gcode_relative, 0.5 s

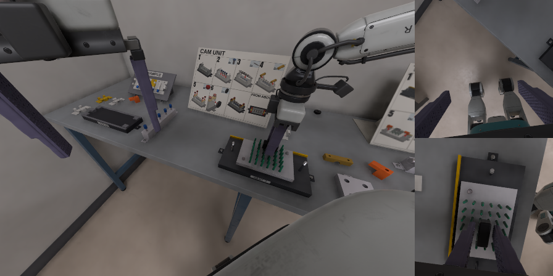R 327 -342 89, 0 0 -100, -66 75 0, 34. L 371 31 248, 0 0 -100, 0 -100 0, 128. Base. Head -26 43. Camera 145 -36 402, 66 -32 -68, -44 -90 0

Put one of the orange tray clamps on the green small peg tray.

T1 G91 G1 X-0.6 Y0.2 Z36.1 A0.0 B0.0 C0.0 S33.6
